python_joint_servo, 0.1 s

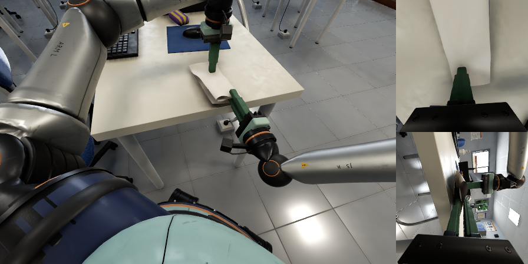R joints 100 9 -129 119 -26 -70 -127, 445 115 765, 71 71 0, 16 -15 98, 8. L joints 100 33 -91 69 -85 98 -99, 544 229 756, 1 3 -100, -70 71 1, 0. Torso joints 75. Camera 102 35 1083, 49 27 -83, 49 -87 0
right.servo_j([1.751, 0.160, -2.252, 2.077, -0.450, -1.218, -2.218])
right.gripper.move(0.008)
left.servo_j([1.746, 0.574, -1.588, 1.207, -1.486, 1.706, -1.729])
left.gripper.move(0.000)
torso.move(0.075)

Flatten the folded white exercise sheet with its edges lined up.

right.servo_j([1.713, 0.257, -2.253, 2.211, -0.508, -1.273, -2.296])
right.gripper.move(0.009)
left.servo_j([1.745, 0.572, -1.590, 1.203, -1.487, 1.705, -1.731])
